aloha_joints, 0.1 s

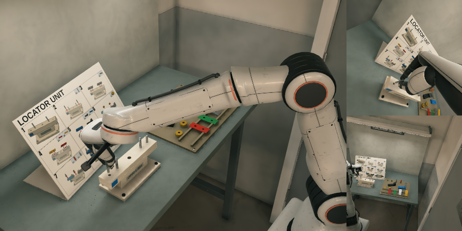R joints -36 17 97 -65 59 47, 641 261 136, 6 -26 -96, 99 -6 8, 0, tips 21 52 176, 23 75 179, 9 64 89, -15 60 80, -31 59 72. Torso joints 455. Camera -33 748 882, 52 -62 -58, -76 -65 0
[-0.632, 0.295, 1.691, -1.132, 1.027, 0.820, 0.00, 0.021, 0.052, 0.176, 0.023, 0.075, 0.179, 0.009, 0.064, 0.089, -0.015, 0.060, 0.080, -0.031, 0.059, 0.072, 0.455]

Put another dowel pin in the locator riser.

[-0.632, 0.295, 1.696, -1.134, 1.023, 0.826, 0.00, 0.023, 0.063, 0.173, 0.025, 0.064, 0.175, 0.009, 0.064, 0.089, -0.015, 0.060, 0.080, -0.030, 0.059, 0.072, 0.455]
